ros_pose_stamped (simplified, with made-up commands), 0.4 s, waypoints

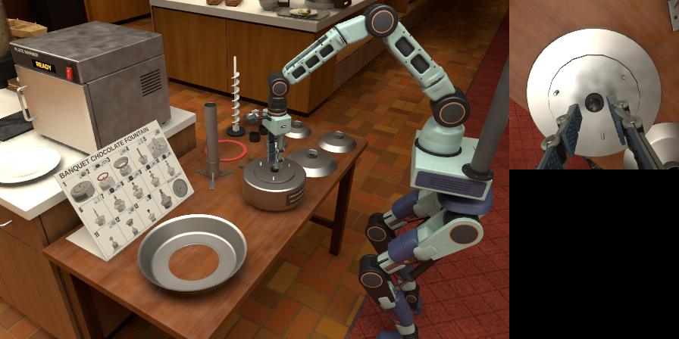R 558 149 154, 0 0 -100, 71 -71 0, 40. Base. Camera 226 1358 923, 27 -80 -54, -95 -33 1
pose: {position: {x: 0.5579, y: 0.1491, z: 0.1543}, orientation: {x: 0.924, y: 0.382, z: -0.001, w: 0.000}}
gripper: {position: 0.0400}
base: {forward: 0.0000, left: 0.0000, turn_left: 0.000}

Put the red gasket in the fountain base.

pose: {position: {x: 0.5588, y: 0.1497, z: 0.2037}, orientation: {x: 0.924, y: 0.382, z: 0.000, w: 0.001}}
gripper: {position: 0.0381}
